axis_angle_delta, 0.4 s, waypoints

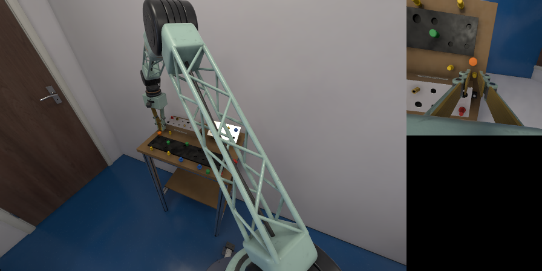R 953 153 921, 0 0 -100, 71 71 0, 24. Base. Head -21 39. Camera 60 179 1523, 72 -28 -63, -36 -93 0

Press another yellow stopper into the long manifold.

position: 0.0 0.0 0.0; rotation: 0.18 -0.98 -0.04 0.1; gripper: 1.1
head: 0.1 0.0
